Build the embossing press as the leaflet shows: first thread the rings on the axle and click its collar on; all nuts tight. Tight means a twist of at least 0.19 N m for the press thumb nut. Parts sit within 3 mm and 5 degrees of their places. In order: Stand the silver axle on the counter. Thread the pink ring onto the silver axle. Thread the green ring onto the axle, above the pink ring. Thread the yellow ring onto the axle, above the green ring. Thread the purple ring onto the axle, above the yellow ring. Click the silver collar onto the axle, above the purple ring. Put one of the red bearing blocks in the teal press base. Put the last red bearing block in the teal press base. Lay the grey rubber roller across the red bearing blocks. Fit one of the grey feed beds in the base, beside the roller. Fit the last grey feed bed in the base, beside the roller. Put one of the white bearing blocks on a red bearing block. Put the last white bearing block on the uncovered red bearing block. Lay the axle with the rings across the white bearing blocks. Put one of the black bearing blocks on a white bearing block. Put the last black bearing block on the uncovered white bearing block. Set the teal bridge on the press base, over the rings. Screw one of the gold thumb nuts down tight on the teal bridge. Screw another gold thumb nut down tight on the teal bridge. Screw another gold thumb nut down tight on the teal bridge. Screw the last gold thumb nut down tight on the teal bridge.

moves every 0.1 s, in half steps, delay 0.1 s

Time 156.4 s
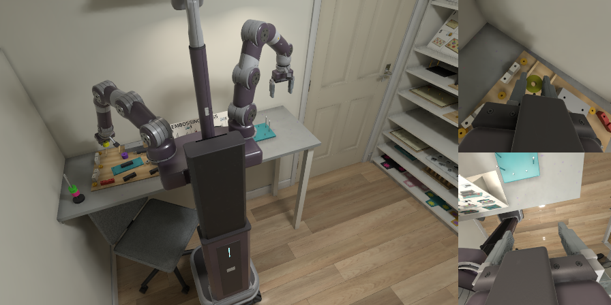C540 R555678569500600500594500533094e518585523 L301739563454577545570500572032e356635517

L498464428500484500500
L498464428500482500500
L498464428500482500500
L499464426500482500500
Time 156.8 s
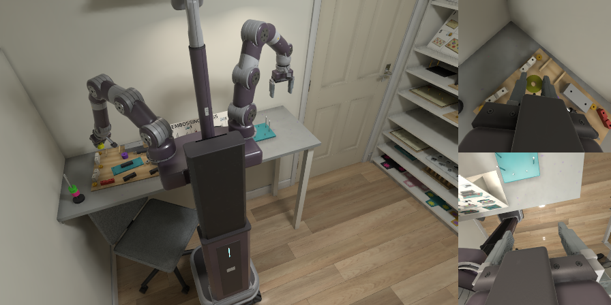C540 R555678569500600500594500533094e518585523 L301731548448576539560500580032e357625509

L499464426498482499500
Re501500498 L499464426498484499500e502460467
L496464427500482500500
L496466427500482500500
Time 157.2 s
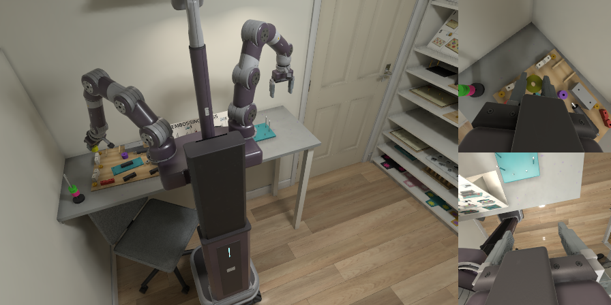C540 R555678569500600500594500533094e518585523 L300723532444576532549500587032e358616501

L495468425500482500500
L493468424500482500500
L489472423498482499500
L483478423498482499500
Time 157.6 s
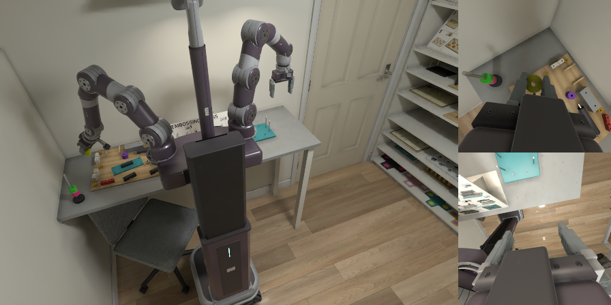C540 R555678569500600500594500533094e518585523 L299717516440577524537500593032e360610493

L479482422500482500500
L477482423499482502500
L476484425500482500500
L476484425500482500500
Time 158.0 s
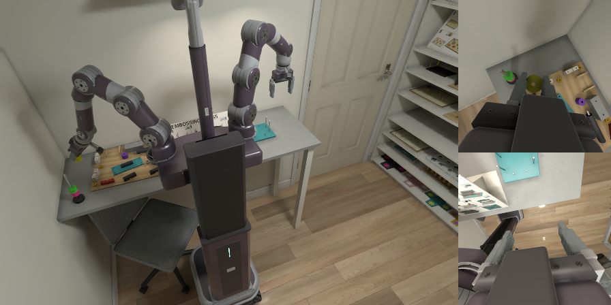C540 R555678569500600500594500533094e518585523 L294713500438577516525500597032e360607484

L474484424497482501500
L473484426497482501500
L481488443500486500500
L488494465500490500500
